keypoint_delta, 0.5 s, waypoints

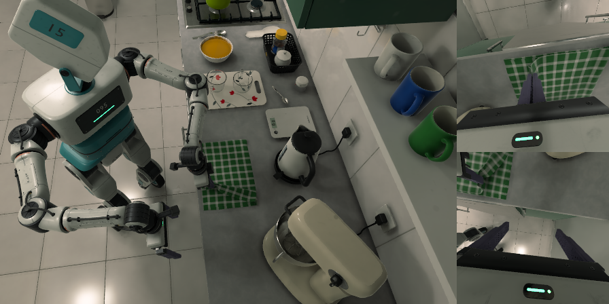R -123 1081 291, 31 95 5, 15 0 -99, 128. L -8 1169 524, 26 96 4, -15 0 99, 3. Camera 1237, 5 86 50, 100 -5 0

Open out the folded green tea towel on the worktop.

R500500500 L500506550494500524500500479
